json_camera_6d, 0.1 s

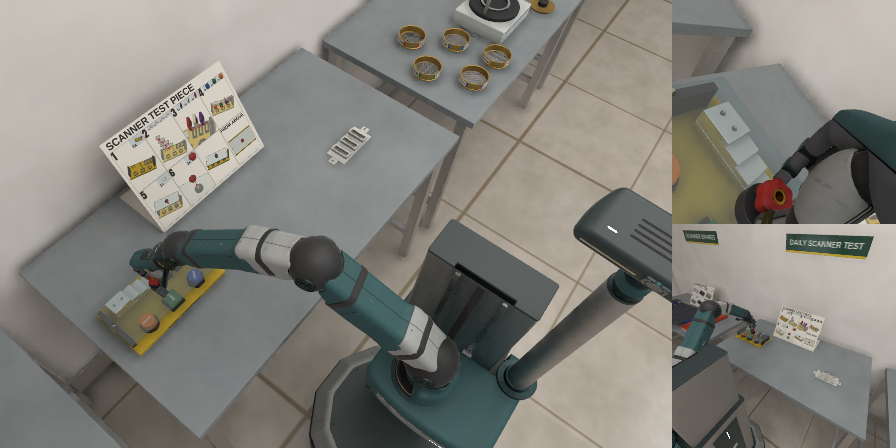R -456 135 1314, -5 53 85, -93 -34 16, 14, tips 13 26 125, 16 67 126, 6 43 70. Base. Camera 1301, 5 -53 -85
{"arm": {"position": [-0.456, 0.135, 1.314], "rotation": [-0.376, 0.774, -0.509, -0.925, -0.343, 0.163], "gripper": 0.014, "thumb": [0.013, 0.026, 0.125], "index": [0.016, 0.067, 0.126], "middle": [0.006, 0.043, 0.070]}, "base": [0.000, 0.000, 0.000]}

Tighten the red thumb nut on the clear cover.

{"arm": {"position": [-0.455, 0.135, 1.313], "rotation": [-0.377, 0.774, -0.510, -0.925, -0.343, 0.164], "gripper": 0.015, "thumb": [0.015, 0.024, 0.124], "index": [0.015, 0.070, 0.125], "middle": [0.006, 0.043, 0.071]}, "base": [0.000, 0.000, 0.000]}
